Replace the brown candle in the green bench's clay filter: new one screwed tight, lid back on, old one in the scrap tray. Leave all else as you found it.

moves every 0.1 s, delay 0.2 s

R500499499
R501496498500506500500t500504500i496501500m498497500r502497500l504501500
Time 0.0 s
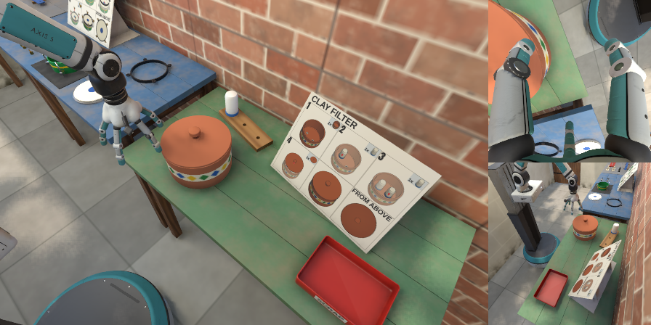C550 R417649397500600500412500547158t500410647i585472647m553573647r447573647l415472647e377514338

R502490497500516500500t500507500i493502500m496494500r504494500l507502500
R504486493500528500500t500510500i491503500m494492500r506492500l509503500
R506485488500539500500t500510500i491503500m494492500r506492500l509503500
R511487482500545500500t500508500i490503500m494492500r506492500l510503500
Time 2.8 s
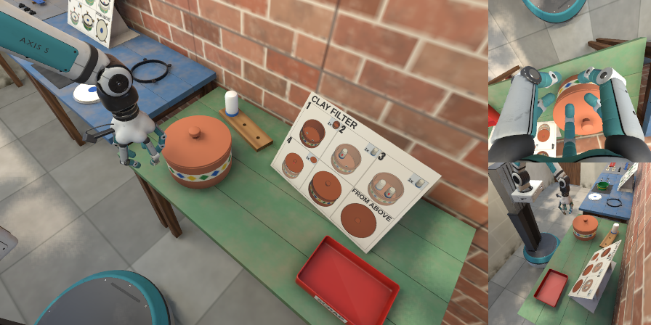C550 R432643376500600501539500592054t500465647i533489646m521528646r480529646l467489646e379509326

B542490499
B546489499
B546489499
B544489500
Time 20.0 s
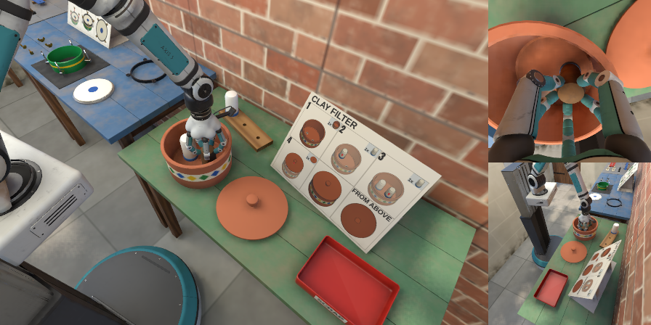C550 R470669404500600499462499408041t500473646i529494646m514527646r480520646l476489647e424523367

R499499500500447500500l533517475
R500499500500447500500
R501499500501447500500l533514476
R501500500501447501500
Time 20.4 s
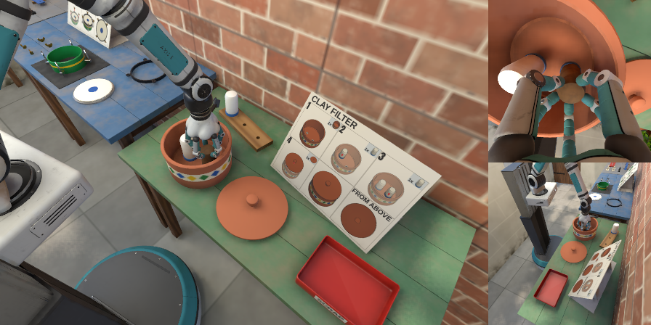C550 R469669403500600499532499405040t500474645i529491646m517526646r483522646l476492646e424523367

R501500500500448501500
R501500500500448500500
R501500500501448500500
R501500500500448501500
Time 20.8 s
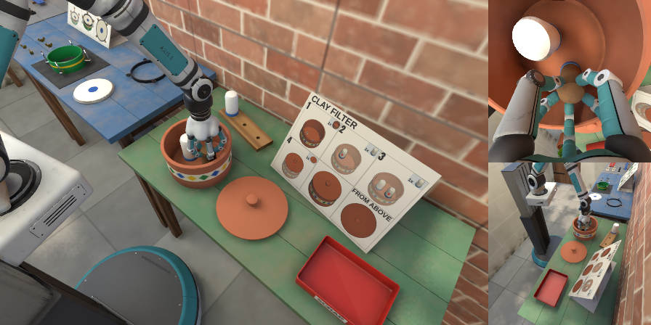C550 R469669403500600499590500457040t500473645i529491646m517525646r483522646l475493646e424523367

R501500501500447501500
R501500501500447501500
R500500501500448500500
R500500502500448500500
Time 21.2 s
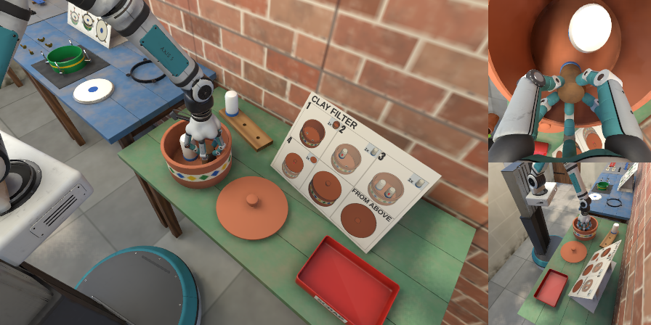C550 R470669402500600500594500534040t500473646i529490646m517525646r484522646l476493646e424523367

R499500502500448500500t500524487i466510479r524475477l533513477
R499500502500448500500
R499500502499448500500
R499500502499447500500
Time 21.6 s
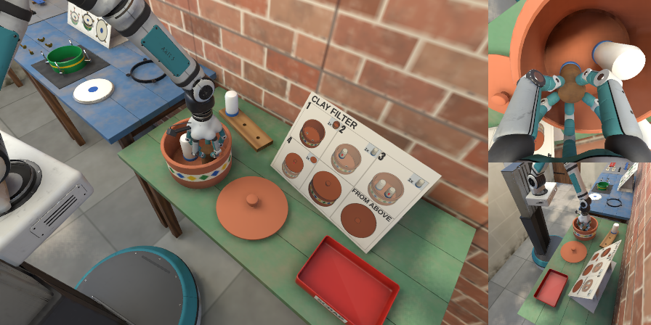C550 R470669403500600500542500591040t500473646i529490646m517525646r484522646l476493646e425523367

R498500502500447500500
R498500501501448500500
R498500501500448500500
R497500501500448499500i466512479r522475478l532511477
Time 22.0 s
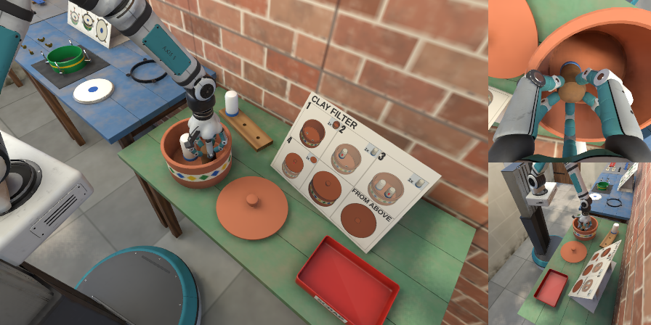C550 R471669403499600500465500594040t500473646i529489646m519524646r485522646l476493646e425523367

R497500500501448500500
R497500499501448500500
R498500499501448500500t500521489i470511483m482473482r519478483l528510482
R498500499500454500500t500509496i486505494m492488494r509490494l513504494
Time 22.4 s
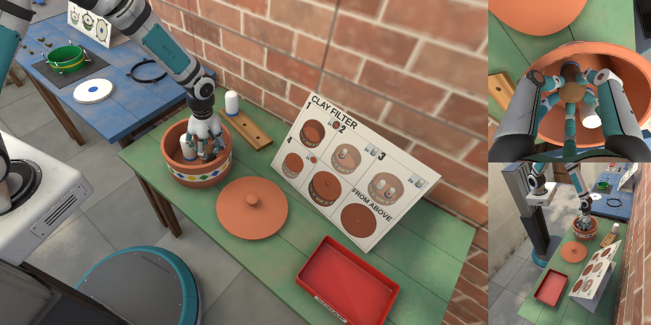C550 R470669404499600499409500541040t500473646i529489646m519524646r485522646l476493646e424523367

R499500499500463500500t500499500i500499500m500499500r501500500l500499500
R499501498501469500500i500499500m501500500r500501500
R499501498501474500500t500499500i500499500l499500500
R499501498501492500500m500499500r500500499
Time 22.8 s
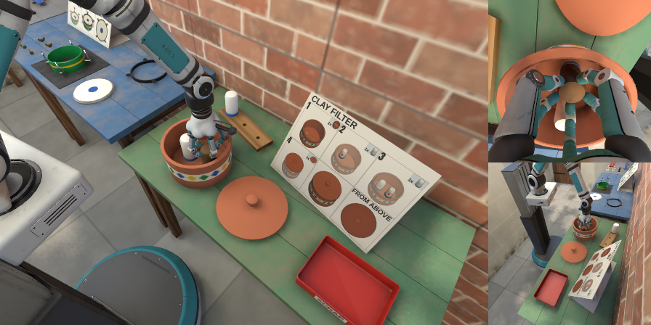C550 R470669404500600499402500478043t500472646i531489646m520526647r484523646l475492647e424523368

R500501498500514500500t500498500i501499500m501501500r500501499l499500499
R500500498500534500500t500494500i506498500m504504500r496506500l493498499
R500500498500547500500t500491500i509499500m504507500r494508500l489496499
R500499499500552500500i507499500m503505500r495506501l490496500
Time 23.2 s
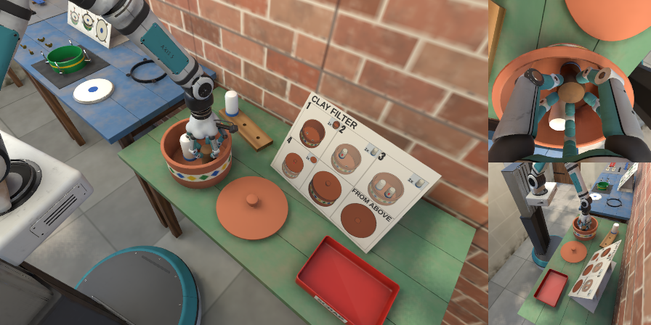C550 R470669404500600499402500478047t500469646i532488646m520527647r483524646l473492646e424523367

R500499499500552500500t500497500i502500500m500502500l495498501
R500499499500552500500i498501500m499499500r499500500
R500500499500552500500i497501500l501500500
R500500499500552499500m499499500l501500500
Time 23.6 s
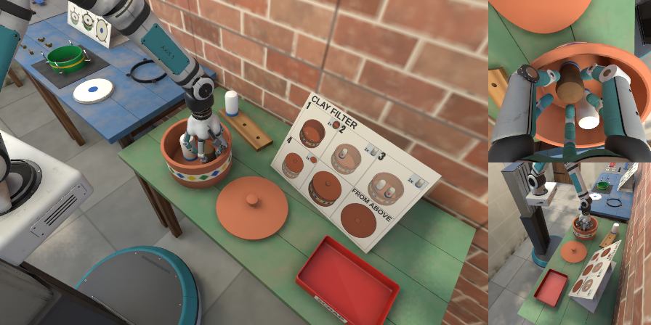C550 R470669403500600499415500553061t500462646i539487646m523532647r478531647l463488646e424523367

R499499499500552499500
R499499499500552500500
R500499499500552500500
R500499499500552500500
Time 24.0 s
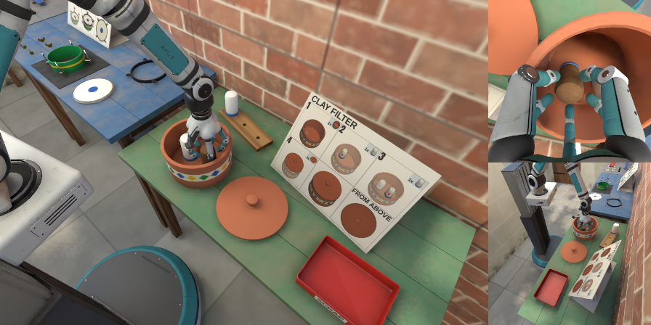C550 R470669403500600500478500597060t500462646i536488646m522531647r478530646l464488647e424523367

R500500499500552500500
R500500498500553500500
R500500499500553500500
R500500499500552500500
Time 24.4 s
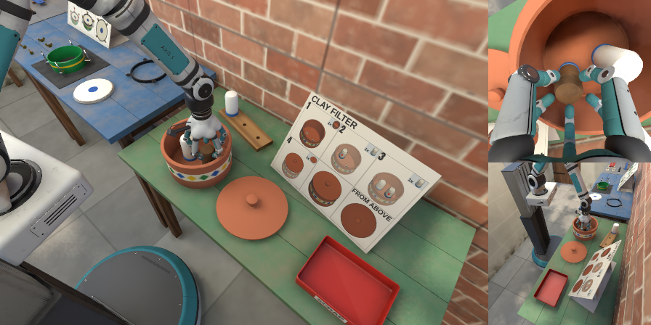C550 R470669404500600499554501584060t500462646i536488646m522531647r478530646l466489646e424523367

R500500499500552500500
R499500499500552499500
R499499499500552499500r497501501
R500499498501552500500r497502501
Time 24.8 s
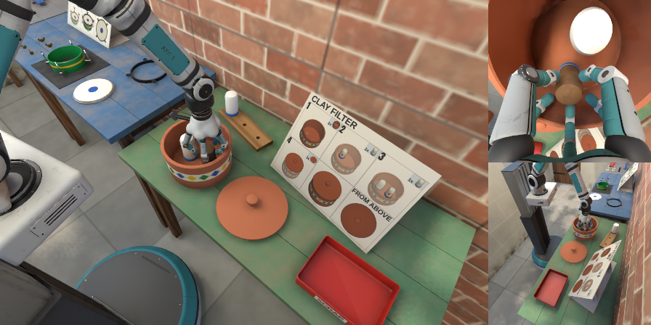C550 R470669404500600499598500521058t500462646i536488646m522531647r481529646l465489647e424523367

R501499498501552500500
R501499499500552500500
R500499500500552500500
R500499500500552500500l501500500
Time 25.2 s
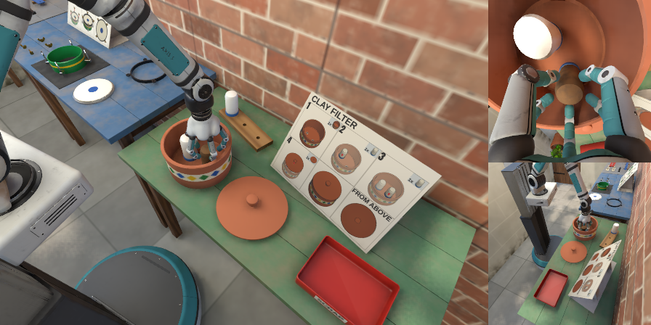C550 R470669403500600500584500445060t500462646i536488646m522531647r478530646l465488647e424523367

R500499499500545500500t500503500i497502500m498499500r503497500l504501500
R500500498500534500500t500504500i496502500m497498500r503496500l505502500
R500500498500521500500t500504500i496502500r503496500l505502500
Rt500504500i496501500m497497500r503496500l505502500
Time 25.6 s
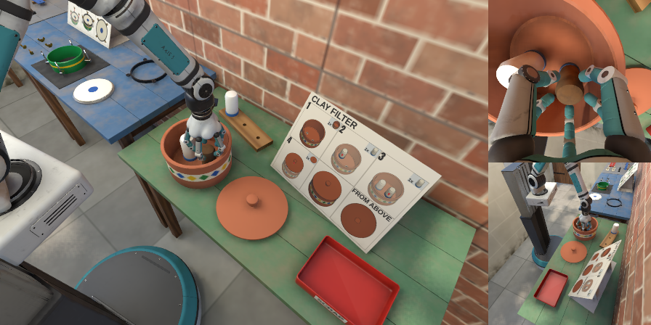C550 R470669403500600499528500404056t500463646i535489646m521528646r479529647l467489647e424523367

Rt500504500i496501500m497497500r503496500l505502500
Rt500504500i496501500m498497500r503496500l500500499
Rt500504500i496501500m500501500r500500499l500500499
Rt500499500i495501500r500501499
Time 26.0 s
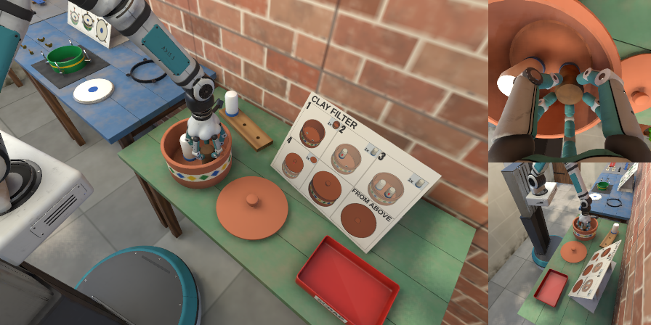C550 R470669403500600499515499401047t500468646i530490646m518525647r481526647l470490647e425523367

R499500500500492500500t500506497i491503496m493491496r507490495l512504496
R499500500500480500500t500516493i478507489m485478488r516478488l526508488
R499499499501466500500t500525487i467510478m479470478r522469478l535511478
R499499499501455500500t500524487i466510477m479470478r522470478l535512478
R499499500500450500500m479471478
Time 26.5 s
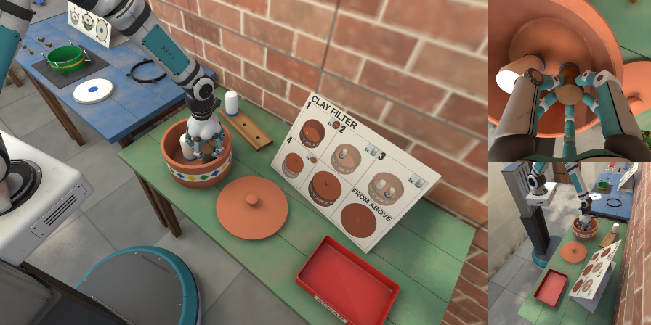C550 R470669403500600499529499404043t500471645i528492646m517524646r482524646l472491646e424523367

R500500500500448500500i467510478
R500500500500447500500
R500499500500448500500
R500500500501448500500
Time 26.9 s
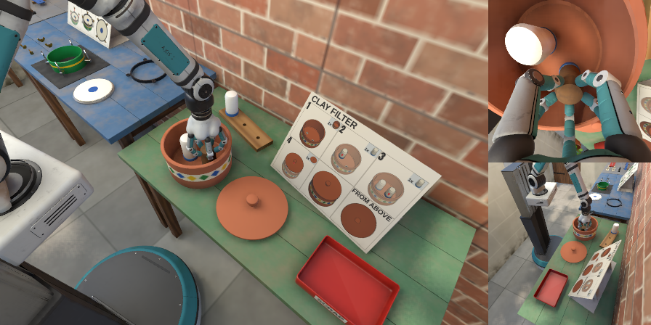C550 R470669403500600499585500448041t500472645i527492646m517523646r483523646l473491646e424523367

R501500500501448500500
R501500500500448500500
R501500500500448500500
R501500500500447500500
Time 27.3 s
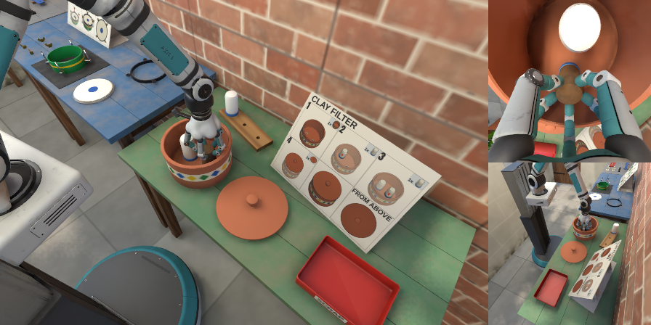C550 R470669403500600500597500524041t500472645i527491646m517523646r483523646l473490646e424523367

R500500500500447500500
R500500500501448501500
R500500500501448501500
R500500500500448500500
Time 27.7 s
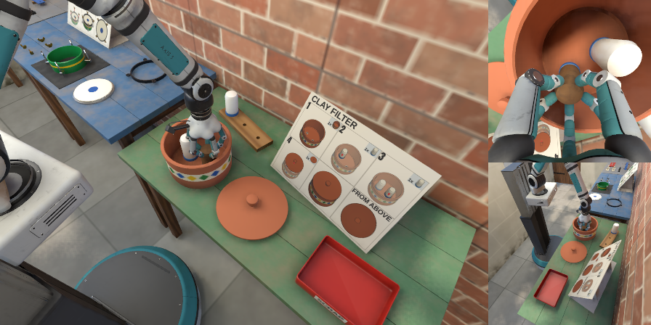C550 R470669403500600499551500586041t500472645i527491646m517523646r483523646l473490646e424523367

R500500501500448500500
R500500501500448500500
R500500501500448500500m479473479r521473479l533513478
R500500501500448500500
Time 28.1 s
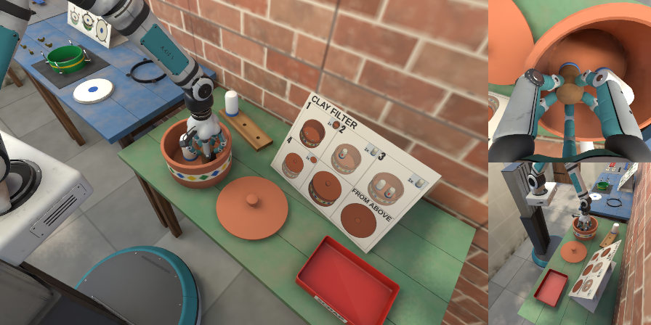C550 R470669403500600500475500597041t500471645i527491646m517522646r483523646l473490646e424523367

R501500501500447500500
R501499501500447501500t500521489i470510481m481475481r519475482l531511481
R500499501500448501500t500510495i485505493m490488493r509487493l515505493
R500500501501448500500t500499500i499500500m499500500r500499500l500499500
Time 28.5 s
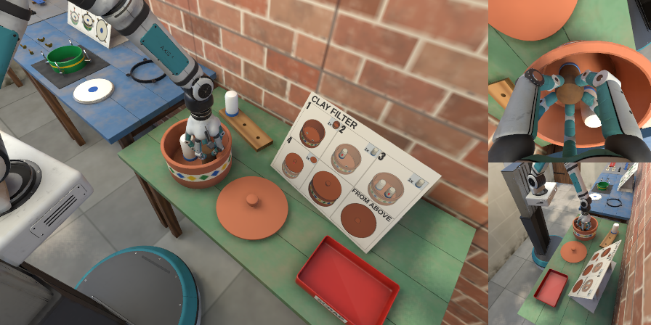C550 R470669403500600499413500550041t500472645i527491646m517523646r483523646l473491646e424523367

R500500501501454500500i500499500m499500500r499500500l499500500
R500500500500465500500m499500500r499500500l499500500
R500500500500485500500t500499500i499500500m500500499l499500500
R499501500500509500500t500498500i500499500m500500499r499501500l498500500
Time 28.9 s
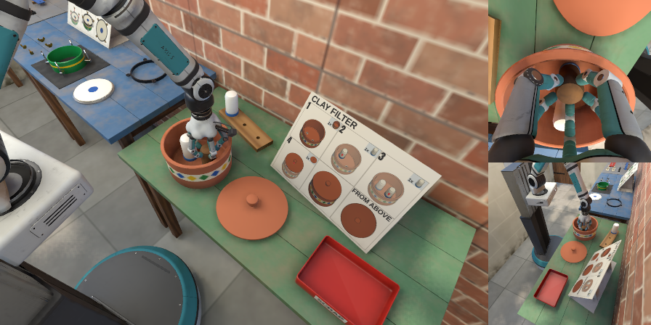C550 R470669403500600500403500477045t500470646i529491647m519524646r483525646l472490646e424523367

R499501500500530500500t500494500i505498499m503504499r496504499l494498500
R500501500500545499500t500493500i507498499m503506500r495506500
R500500499500552499500t500496500i507499499m503507500r496505500
R499499499500552500500t500498501i504499501m501503501r499502501
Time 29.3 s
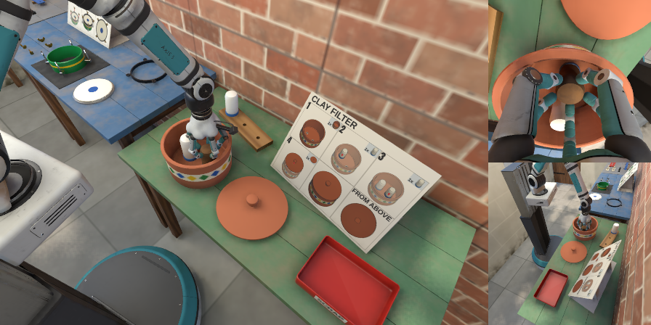C550 R470669403500600499401499483049t500467646i531489647m520526646r481526646l469490646e424523367

R500499499501552500500i501500501l499500501
R500499499500552500500
R500499499500552500500i499501500
R500499499500552500500
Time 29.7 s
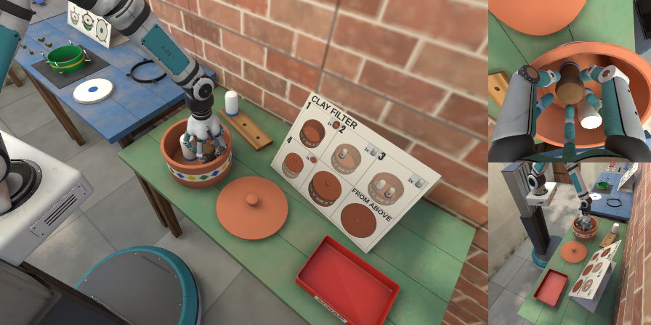C550 R470669404500600500418500558060t500462646i537488647m523531647r478531646l465488646e424523367

R499500499500552500500
R499500499500552500500i499500500
R500500499500552500500
R501499499500552500500l498499500
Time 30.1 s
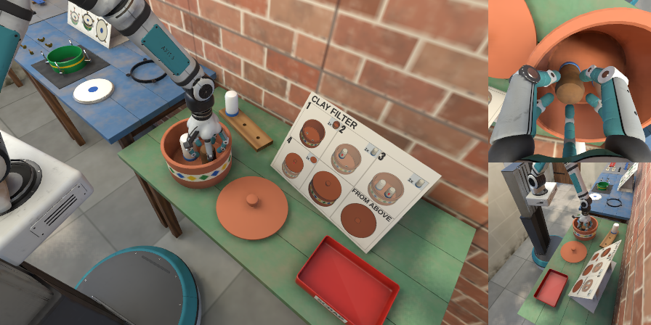C550 R470669403500600500484500599060t500462647i536489647m522531647r478530647l465488647e424523367

R501499498500552500500
R500500498500552500500l497498500
R499500499500553500500l496498500
R499500499500553500500l498499500
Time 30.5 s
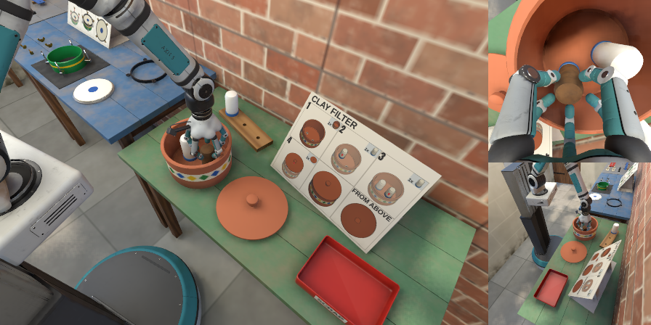C550 R470669403500600500558500581059t500462647i536488647m522531647r478530647l466490646e424523367

R499499499500552500500l500501500
R500500499500552500500l501500500
R501500499500552500500r497502501l501500500
R500499499500552500500r497502500
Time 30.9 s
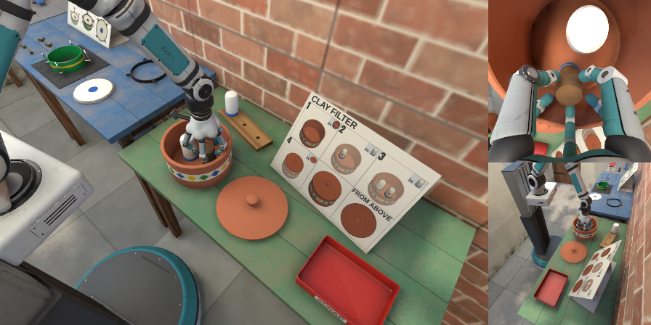C550 R470669403500600499599500515058t500462647i536488647m522531647r481529646l463488647e424523367

R499499498500552500500r496503501
R500499498500552499500r498501500
R500499499500552499500r501500500
R500499499501552500500r501500500
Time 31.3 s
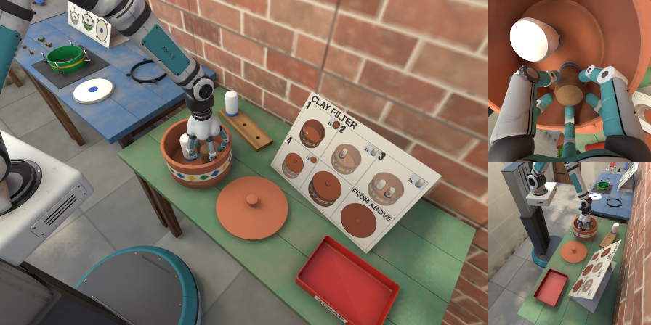C550 R470669403499600499580500440060t500462647i536488647m522531647r477531647l464488647e425523367

R500499499501552500500
R500500499500548500500t500503500i497501500m498499500r502497500l503501500
R500500499500538500500t500505500i495502500m497498501r503496500l504502500
R500500499500525500500t500505500m497497500r503496500l504502500
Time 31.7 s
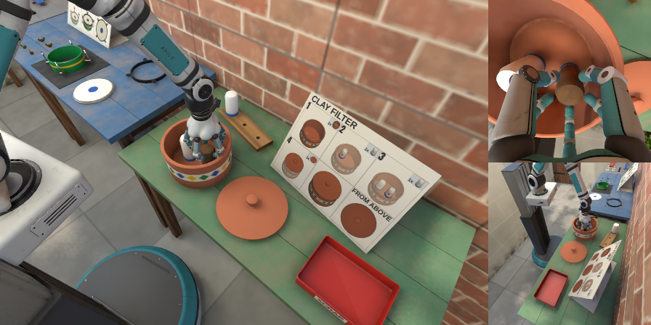C550 R470669403500600500514500401058t500462647i536488647m521528646r478531647l464488647e424523367

R499499499500511500500t500505500i495502500m497496500r503496500l505502500
Rt500505500i495501500m500499500r503495500l505501500
R499499500500500500500t500501500i498501500r500499500l505501500
Rt500505498i493502497m495494497r504494497l506502498
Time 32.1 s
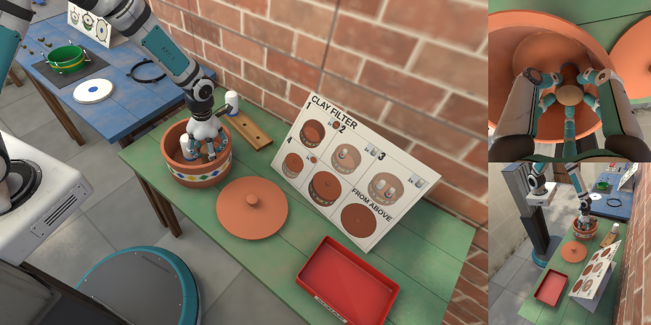C550 R470669403500600500474500403050t500467647i531490647m519526647r481527647l468490647e425523367

Rt500515493i479507490m486481490r513482490l519506491
R500500499500495500500t500524487i467510480m479472480r520472480l531510481
R499499499500484500500t500526486i465511477m477470477r521470478l534511478
R499499500500470500500
R499499500501458500500i466510478m479471478l532511479
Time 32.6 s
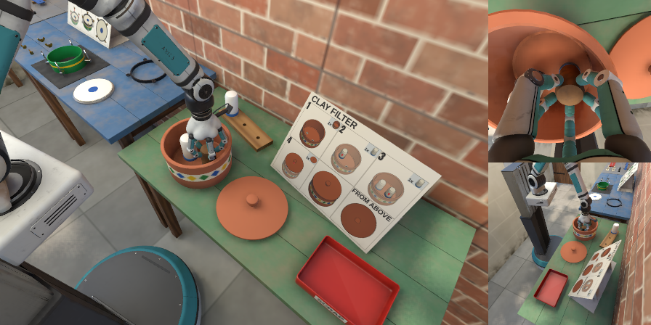C550 R470669403500600499477499403045t500470646i529491646m518525646r482525646l471491646e425523367

R499499499501451500500
R499499499500448500500r521471479
R499499499500448500500
R499499499500448500500
